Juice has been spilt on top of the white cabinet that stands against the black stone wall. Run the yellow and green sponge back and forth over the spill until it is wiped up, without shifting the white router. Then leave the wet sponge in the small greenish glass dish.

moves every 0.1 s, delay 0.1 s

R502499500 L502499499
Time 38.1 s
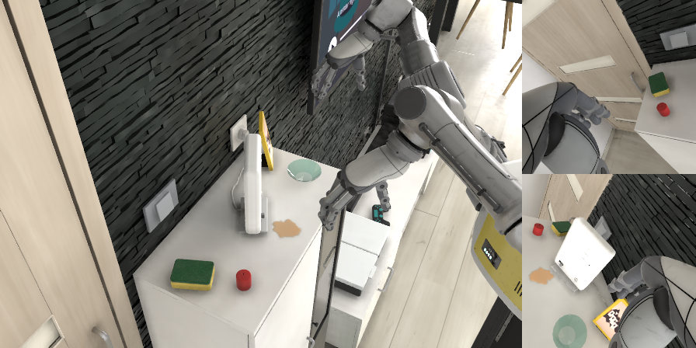C542 R550675525500600500404500472104t509490633i525612635m507613635r489613631e580630451 L542671415500600500596500528104t509510633i525388635m506387635r489387631e604635345

R501496502503501499500t501504501i500497501m500496500r500496500e502500497 L505499487
R500490506507502497500t501505501i500495501m500495500r500495500e503501495 L510499469
R499481509513504493500t501505500i500496500m500495500r500495500e497507491 L515499454
R497472512520505490500t501504500i500497500m500495500r500495500 L517499447
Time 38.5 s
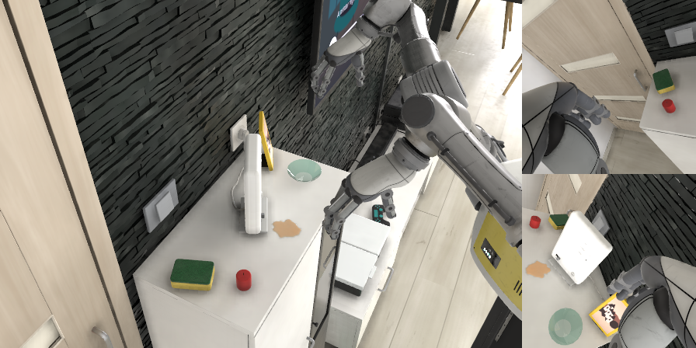C542 R549671528506599510403508475096t510495634i525607636m507608635r489608631e581631449 L545671405500600500596500528104t509510633i525388635m506387635r489387631e609636335

R494464512526507486500t501503500i500497500m500496500r500496500e478527486 L517499448
R491458511530510482500t500504501m500498500 L515500452
R488455506532511480500t500514501i500492501m500496500 L512500460
R486455500533512479500t500500499i500499500m500499500 L510499470
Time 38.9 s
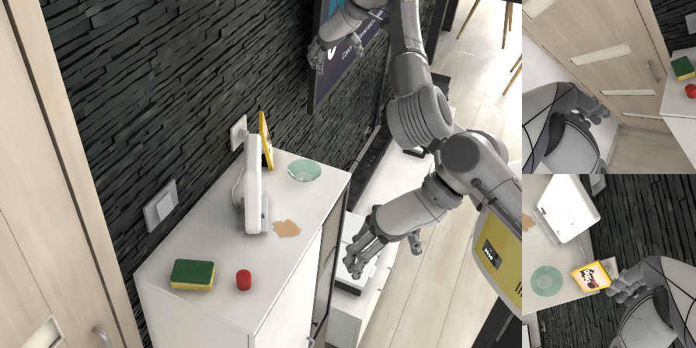C542 R547653534532583546407538498086t510501635i525603636m506604635r489604631e572642443 L551671384500600501596500528104t509510633i525388635m506387635r489387631e620641319

R486457492533512477500t499503500i500499500m500498500 L508499482
R486460486533513476500t499493499i500503499m500501500
R485464481532515476500
R485467477531516475500
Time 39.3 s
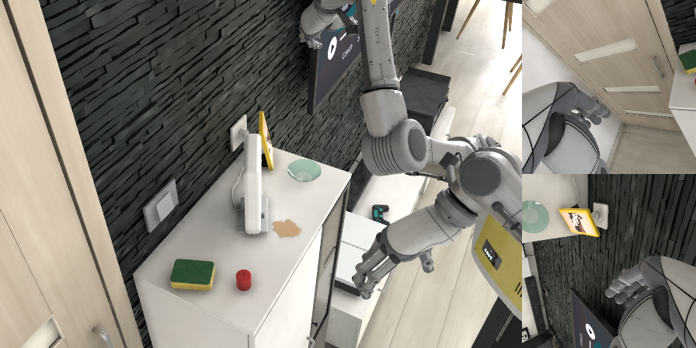C542 R542634529565539565428558538087t510500634i525603636m506603635r489604631e562658441 L553671379500600500596500528104t509510633i525388635m506387635r489387631e623642315

R486470473529518475500
R487473469529519475500e477533510
R489475466528521476500 L502498501
R491475462527523476500
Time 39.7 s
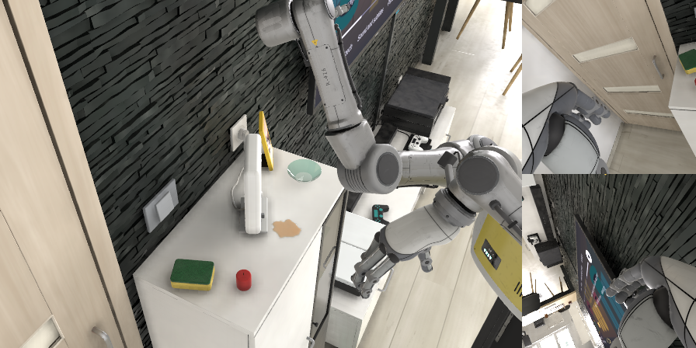C542 R536620515586486550464553577089t510499634i525604635m506604635r489604631e553672444 L553671379500600500596500528104t509510633i525388635m506387635r489387631e623642315

R492477459525525477500
R493479456524528479500
R493481452523531480500
R493482448522533482500
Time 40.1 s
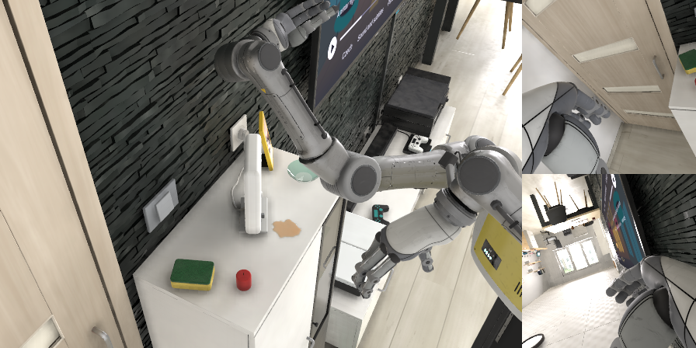C542 R533609493586449503512526596089t510499634i525604635m506604635r489604631e545682453 L553671379500600500596500528104t509510633i525388635m506387635r489387631e623642315

R493486443520535486500
R492490440519537490500
R490495438517539494500
R488500438516540498500e493497526
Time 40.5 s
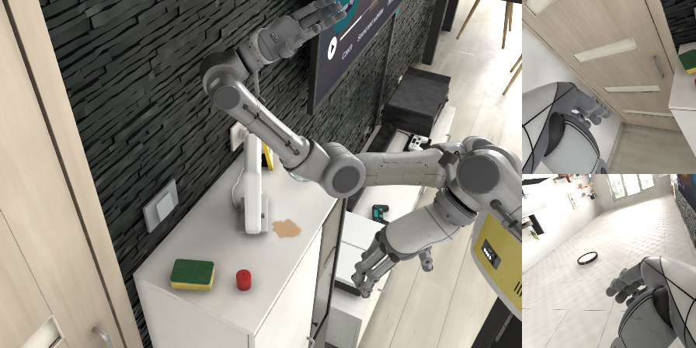C542 R527604465564443449560496580089t510499634i525604635m506604635r489604631e541686464 L553671379500600500596500528104t509510633i525388635m506387635r489387631e623642315

R484507439516540504500e496493527
R482512440516539508500e496493527
R478519443516538513500e498490525
R475525447516536518500
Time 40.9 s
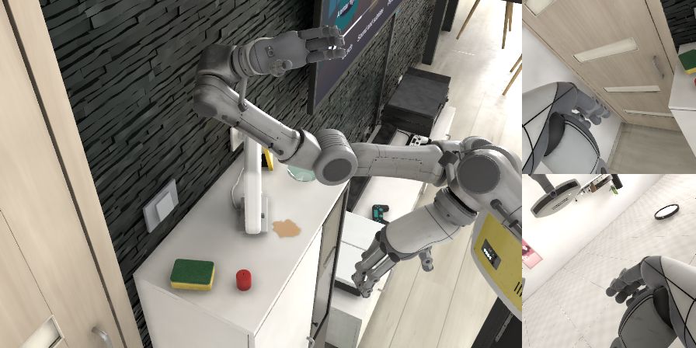C542 R517610437528463412594491534089t510499634i525604635m506604635r489604631e539684473 L553671379500600500596500528104t509510633i525388635m506387635r489387631e623642315

R473530453516533523500
R471535459517530526500
R469540465519527528500
R467544471522523530500
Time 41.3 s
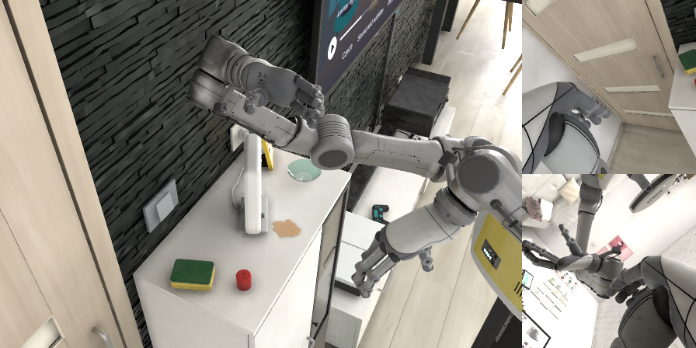C542 R502626417495489401597523493089t510499634i525604635m506604635r489604631e540679480 L553671379500600500596500528104t509510633i525388635m506387635r489387631e623642315

R466547477524518531500
R465550484526514532500
R465553489528510531500
R466555496531506529500
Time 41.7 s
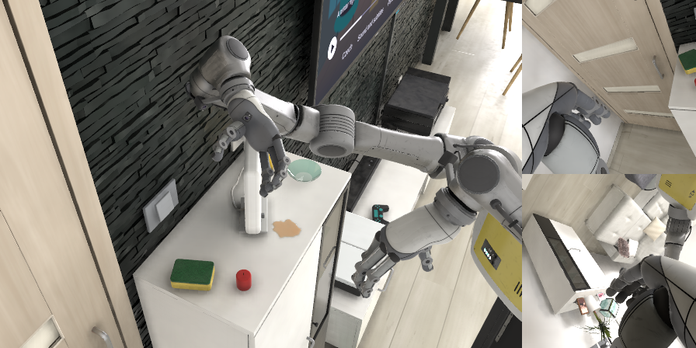C542 R485649409473517405574567491089t510499634i525604635m506604635r489604631e541674482 L553671379500600500596500528104t509510633i525388635m506387635r489387631e623642315

R468557501533502527500
R469557505535499525500
R472558510536496522500
R475559514538494518500
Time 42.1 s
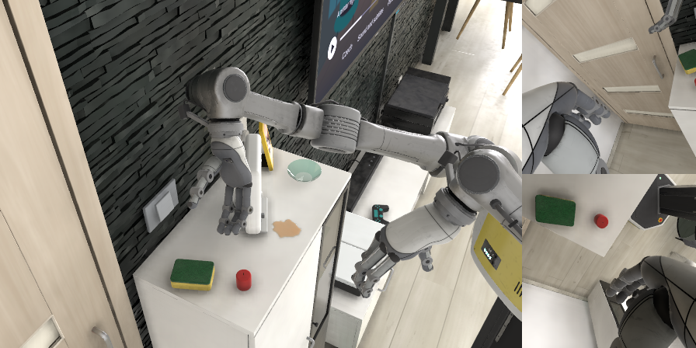C542 R471676411462548421545584530089t510499634i525604635m506604635r489604631e542671478 L553671379500600500596500528104t509510633i525388635m506387635r489387631e623642315

R477560517539493515500
R479559519540492512500
R483557521541492509500
R486555522542492507500
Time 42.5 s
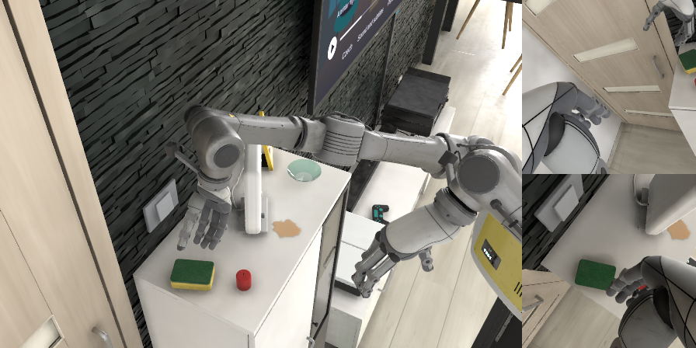C542 R460703420459578453525560576089t510499634i525604635m506604635r489604631e543674469 L553671379500600500596500528104t509510633i525388635m506387635r489387631e623642315

R490551521540492505500
R494545519536493503500
R498537516531494501500
R500527512524496501500
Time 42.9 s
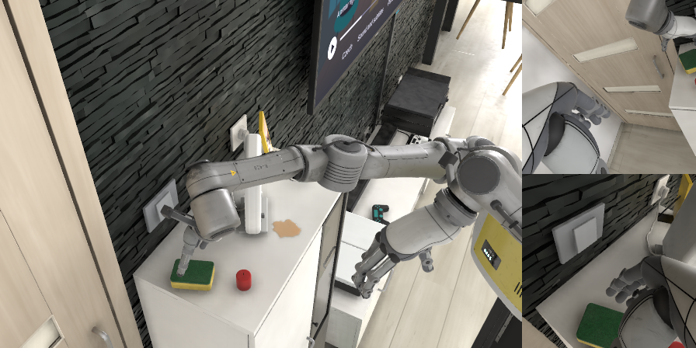C542 R456723430458591493513514598089t510499634i525604635m506604635r489604631e543682458 L553671379500600500596500528104t509510633i525388635m506387635r489387631e623642315

R502516508515497501500
R503506504507499500500
R504501503
hold
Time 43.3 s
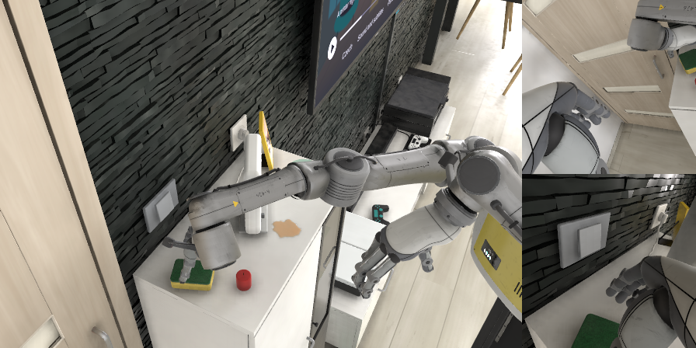C542 R455727432458591505511500599089t510499634i525604635m506604635r489604631e544685454 L553671379500600500596500528104t509510633i525388635m506387635r489387631e623642315

hold
R503499502
hold
hold
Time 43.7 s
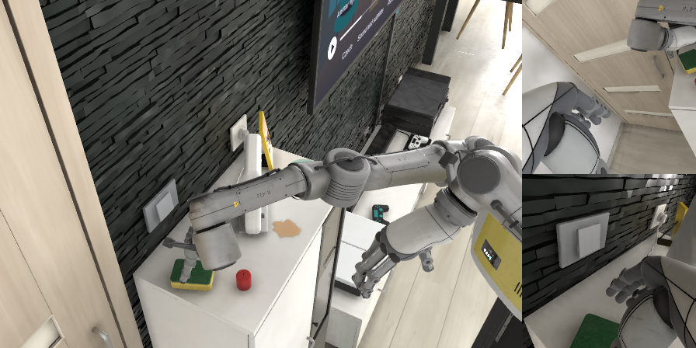C542 R455727432458591505511500599089t510499634i525604635m506604635r489604631e544685454 L553671379500600500596500528104t509510633i525388635m506387635r489387631e623642315

L502499502
hold
hold
hold
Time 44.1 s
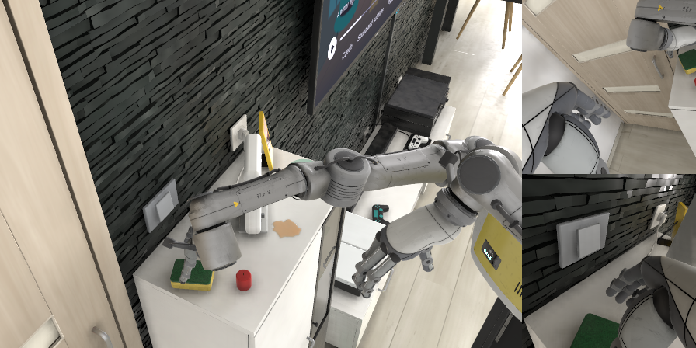C542 R455727432458591505511500599089t510499634i525604635m506604635r489604631e544685454 L553671379500600500596500528104t509510633i525388635m506387635r489387631e623642315

R504509504
R505519505
R504524505
R503524504e496518504
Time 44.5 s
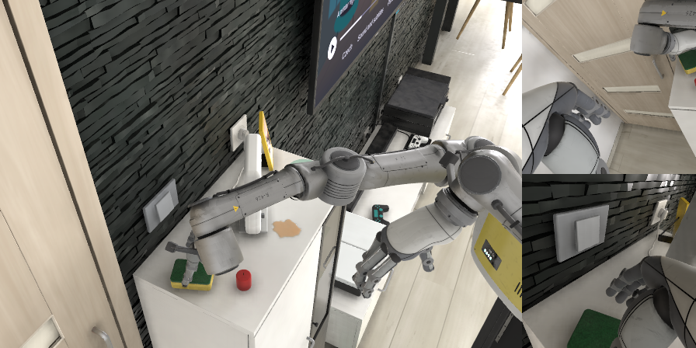C542 R456734433458591505511500599089t510499634i525604635m506604635r489604631e542689459 L553671379500600500596500528104t509510633i525388635m506387635r489387631e623642315

R503519502
R503514502
R503507501 L502499501
hold
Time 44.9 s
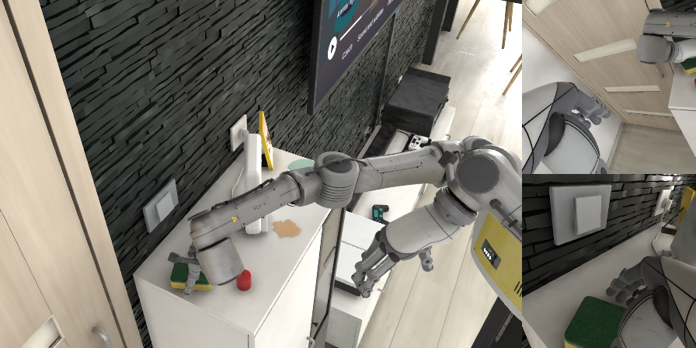C542 R456741433458591505511500599089t510499634i525604635m506604635r489604631e541693461 L553671379500600500596500528104t509510633i525388635m506387635r489387631e623642315

hold
hold
hold
hold
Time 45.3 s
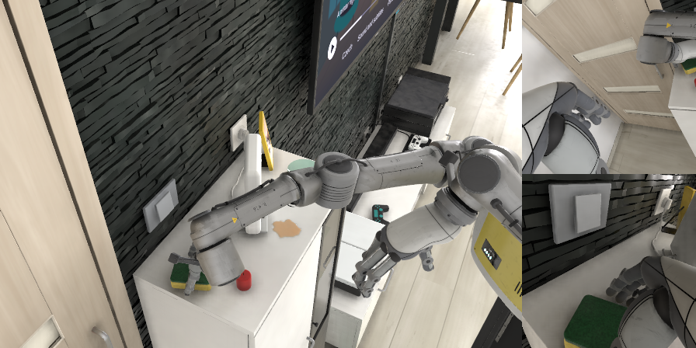C542 R456741433458591505511500599089t510499634i525604635m506604635r489604631e541693461 L553671379500600500596500528104t509510633i525388635m506387635r489387631e623642315

R504498502
hold
R503498503
hold
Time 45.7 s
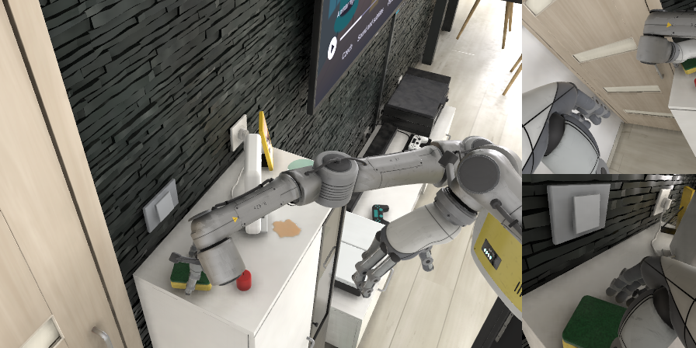C542 R457740433458591505511500599089t510499634i525604635m506604635r489604631e540693462 L553671379500600500596500528104t509510633i525388635m506387635r489387631e623642315

hold
Rt500501500m500499500r500499500
Rt501504500i500496500m500496500r500496500
Rt501507500i500492500m500492500r500492500
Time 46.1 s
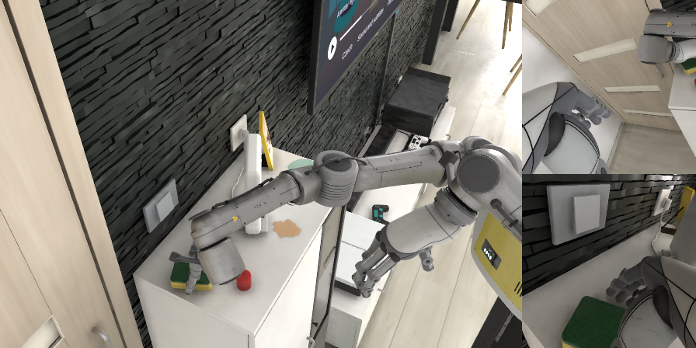C542 R457740433458591505511500599086t510500634i525603635m506602635r489603631e540693462 L553671379500600500596500528104t509510633i525388635m506387635r489387631e623642315

Rt502509500i500490500m500490500r500490500
Rt502510500i500489500m500489500r500489500
Rt502511500i500489500m500489500r500489500
Rt500506500i500497500m500498500r500494500
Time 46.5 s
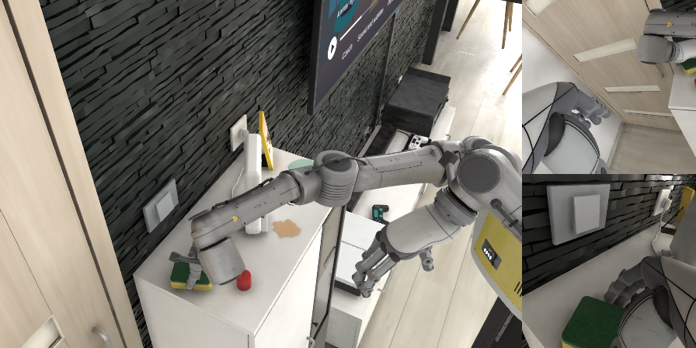C542 R457740433458591505511500599062t512511634i525589635m506589635r489590631e540693462 L553671379500600500596500528104t509510633i525388635m506387635r489387631e623642315

Rt500499500m500499500r500499500
Rt500501500i500498500m500497500r500498500
R504491501t500502500i500498500m500499500r500497500
R506480502500499500500t501520498i499489499m500495499r500495500
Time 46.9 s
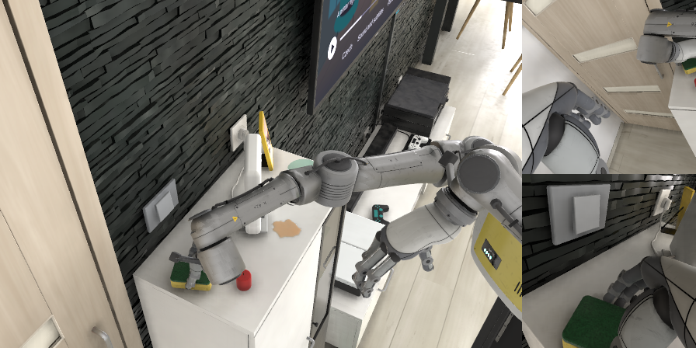C542 R457739433458591505511500599060t512512634i525588636m506587635r489587631e540692462 L553671379500600500596500528104t509510633i525388635m506387635r489387631e623642315

R514468503500498501500t503536493i499481497m500490498r500495500
R523462504500496500500t503538490i499479496m500488497r500495500e499475523
R534464504500495500500t502526493i499484497m500488498r500492500e501467529
R543471505500494499500t500511498i500491499r500490500e504464532
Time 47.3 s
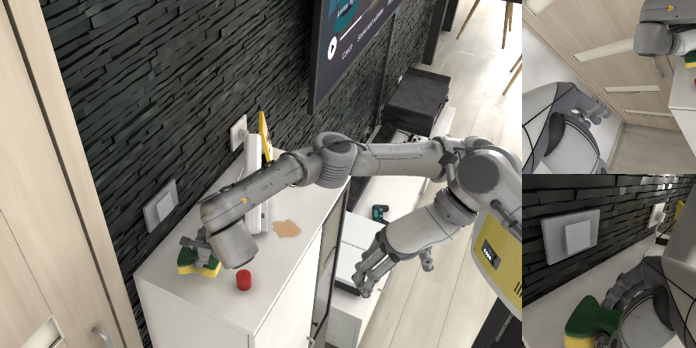C542 R465725434457590503506500600026t516535631i524574634m506580634r489583632e540681473 L553671379500600500596500528104t509510633i525388635m506387635r489387631e623642315

R548479507500494499500t499502500i500495500m500493500r500490500e507463533
R551487509500493498500t499500500i500497500r500491499e510464530
R552495511500493498500t499501500i500498500m500496500r500492499e513465528
R552501513500493498500t500502500i500499500m500497500e515467526
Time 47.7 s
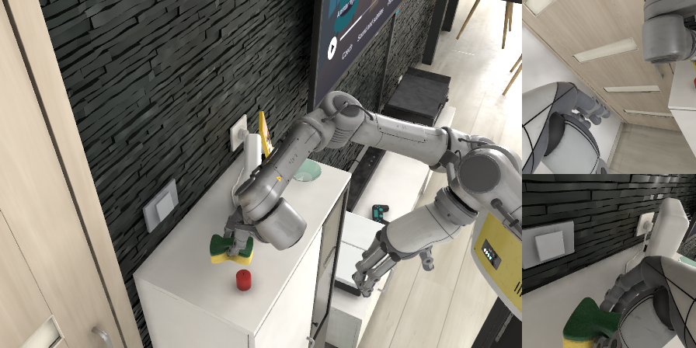C542 R486719437456590498495500600033t515526633i524574635m506576635r488575632e544665489 L553671379500600500596500528104t509510633i525388635m506387635r489387631e623642315

R550505517500492498500t500503500m500498500e517467524
R548510521500492497500t500504500i500499500e517471524
R544515527500492497500t500504500i500499500e513483529
R539518531500491498500i500499500m500499500
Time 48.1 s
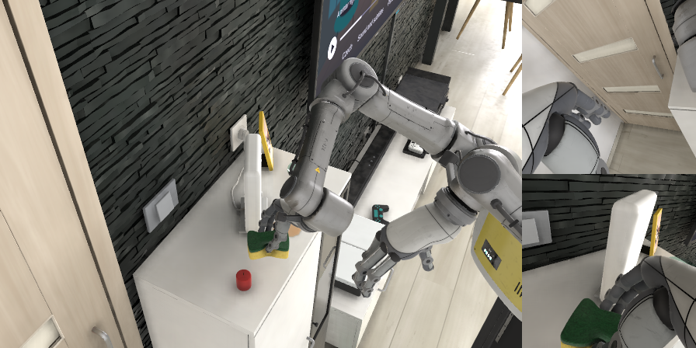C542 R506724445457590493483500598039t514521635i525575635m507577635r488574632e552653501 L553670379500600500596500528104t509510633i525388635m506387635r489387631e623642315

R532520536500491498500t501506499
R524522539500491499500t501506499i500499500
R515521535500492499500
R508519527501494499500i500499500
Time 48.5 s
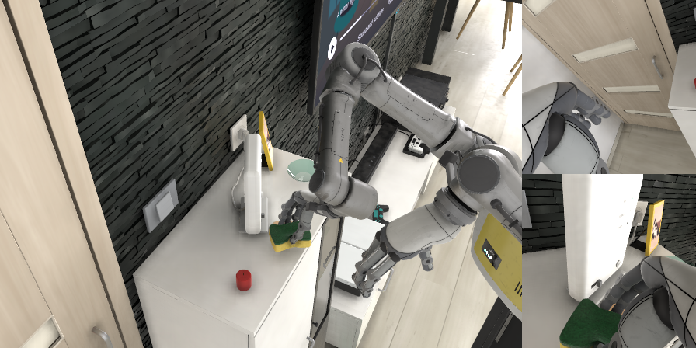C542 R516734461459590486468500595041t513519635i525576636m506577636r488574632e555655518 L553670380500600500596500528104t509510633i525388635m506387635r489387631e623642315

R504512516
hold
hold
R501499499
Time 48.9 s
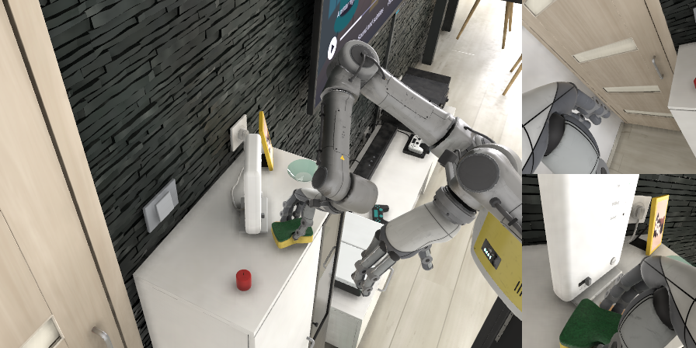C542 R517736464460591486467500594042t513519635i525576636m506577636r488574632e556656522 L553671379500600500596500528104t509510633i525388635m506387635r489387631e623642315

hold
hold
hold
R500500499
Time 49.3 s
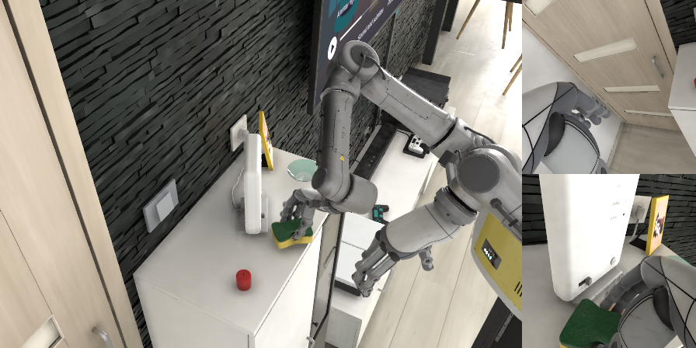C542 R517736464460591486467500594042t513519635i525576636m506577636r488574632e556656522 L553671379500600500596500528104t509510633i525388635m506387635r489387631e623642315

hold
R501499499
hold
hold
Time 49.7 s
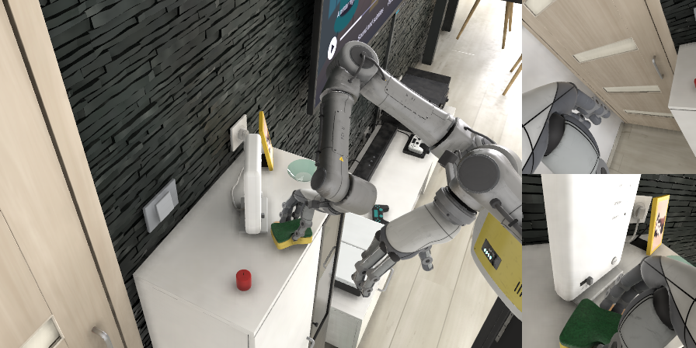C542 R516736464460591487467500594042t513519635i525576636m506577636r488574632e556656522 L553671379500600500596500528104t509510633i525388635m506387635r489387631e623642315

R500507503499500500500
R498513507
R498512513
R500506521
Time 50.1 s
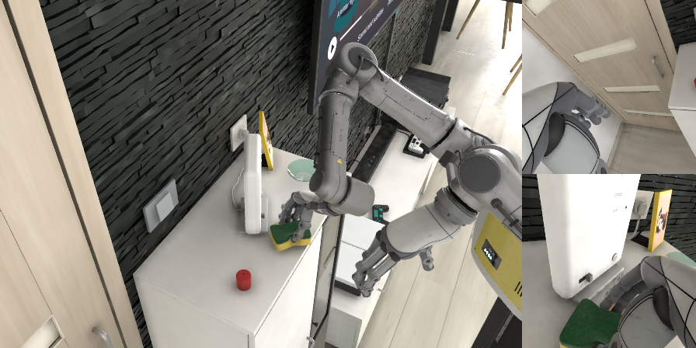C542 R515740466460590486467500594042t513519635i525576636m506577636r488573632e555659524 L553671379500600500596500528104t509510633i525388635m506387635r489387631e623642315

R502503535e514504531
R502501546e522503540
R502501543
R502501530
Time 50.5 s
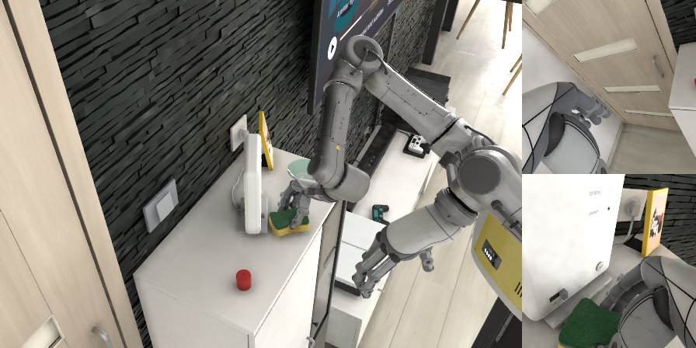C542 R516741482460590485467501594042t513518635i525576636m506577636r488573632e563660539 L553670379500600500596500528104t509510633i525388635m506387635r489387631e623642315

R501501507
R500500485501500500500
R500500465
R500500454r500499499
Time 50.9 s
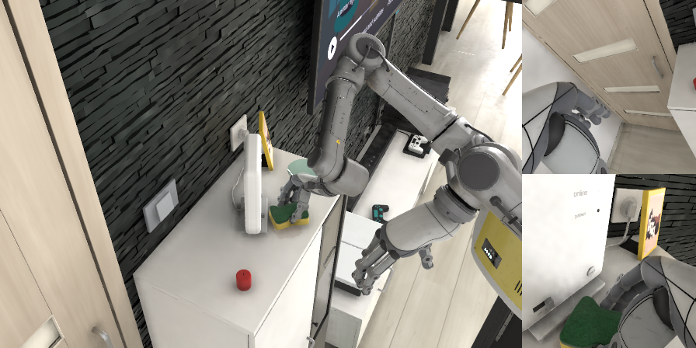C542 R516741479460590486467500594042t513519635i525577636m507578636r488574632e561660535 L553671380500600500596500528104t509510633i525388635m506387635r489387631e622642315

R501500457e478496458
R502500470e486497470
R502500493r500499500
R502500514r500499500
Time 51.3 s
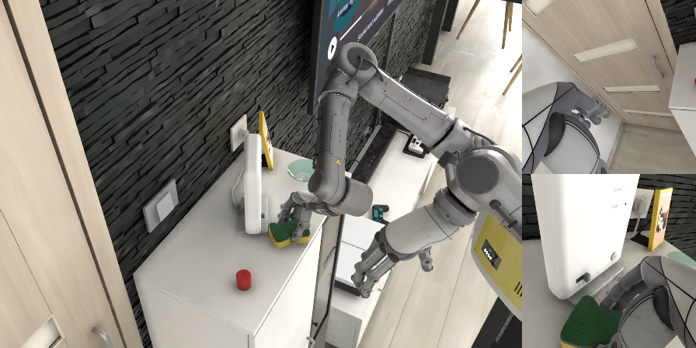C542 R516741467460591486467500594042t513519635i525577636m507578636r488575632e555658524 L553671379500600500596500528104t509510633i525388635m506387635r489387631e623642315

R502500531
R501500541
R501500545
R502499543
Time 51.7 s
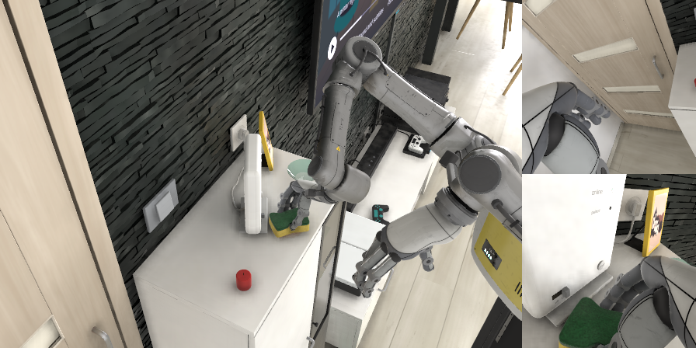C542 R516741482460590485467501594042t513519635i525577636m507578636r488576632e563660539 L553670379500600500596500528104t509510633i525388635m506387635r489387631e623642315

R505492537
R507485530e526499528
R506488517
R503494505
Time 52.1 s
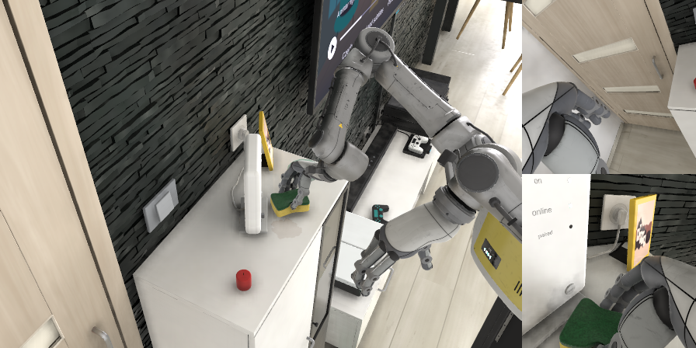C542 R518737494460590485467501594042t513519635i525577636m507578636r488576632e574661551 L553670380500600500596500528104t509510633i525388635m506387635r489387631e623642315

hold
hold
hold
hold
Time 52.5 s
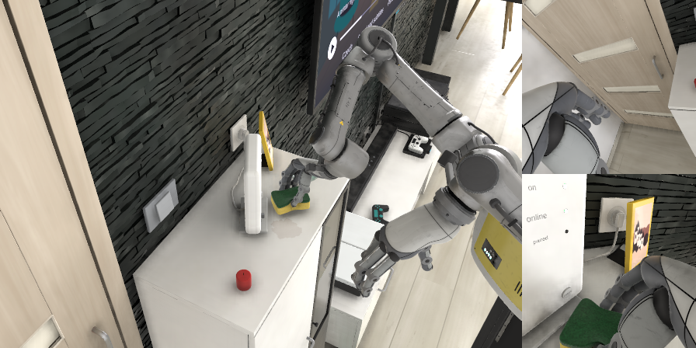C542 R517737494460591486467500594042t513519635i525577636m507578636r488576632e574661551 L553671379500600500596500528104t509510633i525388635m506387635r489387631e622642315

R503498500
hold
hold
hold
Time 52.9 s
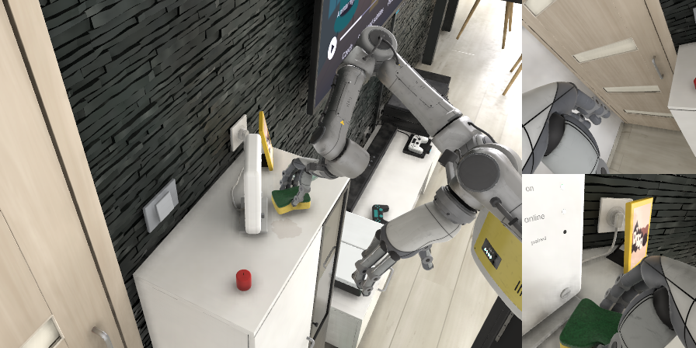C542 R518737494460590486467500594042t513519635i525577636m507578636r488576632e574661551 L553670380500600500596500528104t509510633i525388635m506387635r489387631e623642315

R504488504500500499500
R508477512501500498500
R513475524502500496500
R518481536502500495500
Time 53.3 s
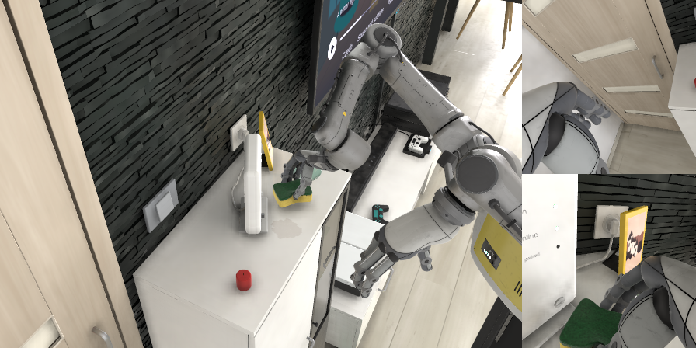C542 R520730500463592487467500594042t513519635i525577636m507578636r488576632e581661557 L553671379500600500596500528104t509510633i525388635m506387635r489387631e623642315

R520490543502500494500
R520497545502500494500
R518503539502500495500
R516507531502500497500
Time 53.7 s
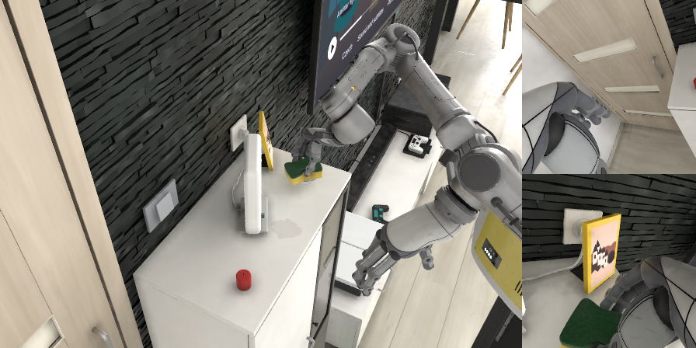C542 R528728518471595489467501594042t513519635i525577636m507578636r488576632e597670571 L553670380500600500596500528104t509510633i525388635m506387635r489387631e623642315

R511511519
R506512509501500499500
R503507502
hold
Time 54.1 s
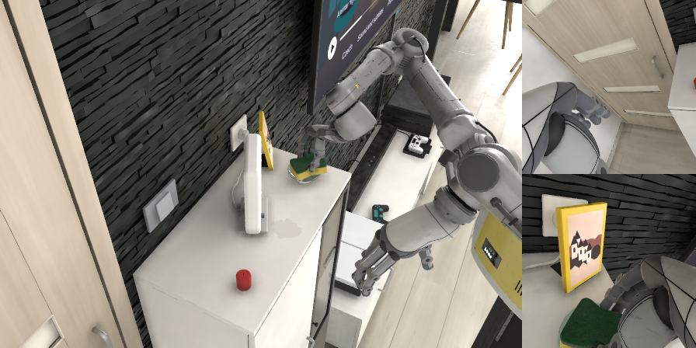C542 R531733524472596490466500594042t513519635i525577636m507578636r488576632e603674574 L553671380500600500596500528104t509510633i525388635m506387635r489387631e623642315

hold
hold
Rt501506500i500499500r500499499
Rt500501500i500504500m500504500r500505500
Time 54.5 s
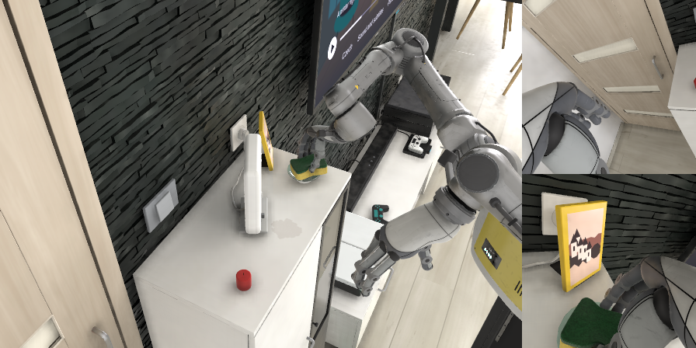C542 R531733524472596490467500594043t513518635i525577636m507578636r488577632e603674574 L553670380500600500596500528104t509510633i525388635m506387635r489387631e622642315

R501499499t499491500i500515500m500514500r500515500
Rt498485499i500520500m500520500r500520500
Rt498486499i500518499m500517499r500517499
Ri500510499r500511499
